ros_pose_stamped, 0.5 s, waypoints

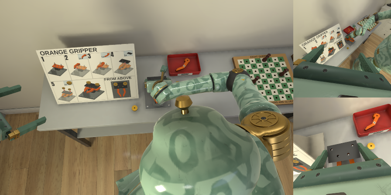R 480 -189 92, 60 -26 -76, -40 -92 0, 95. L 423 267 466, 27 -77 -57, -96 -24 -13, 110. Base. Camera 97 67 993, 34 -17 -93, -47 -88 -1
right_pose: {position: {x: 0.4795, y: -0.1885, z: 0.0920}, orientation: {x: 0.917, y: -0.192, z: 0.342, w: 0.070}}
right_gripper: {position: 0.0946}
left_pose: {position: {x: 0.4231, y: 0.2667, z: 0.4660}, orientation: {x: 0.681, y: -0.568, z: 0.397, w: 0.236}}
left_gripper: {position: 0.1100}
base: {forward: 0.0000, left: 0.0000, turn_left: 0.000}

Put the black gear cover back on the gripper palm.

right_pose: {position: {x: 0.4800, y: -0.1880, z: 0.0784}, orientation: {x: 0.917, y: -0.192, z: 0.342, w: 0.070}}
right_gripper: {position: 0.0838}
left_pose: {position: {x: 0.4231, y: 0.2665, z: 0.4660}, orientation: {x: 0.681, y: -0.568, z: 0.397, w: 0.236}}
base: {forward: 0.0002, left: 0.0002, turn_left: 0.000}
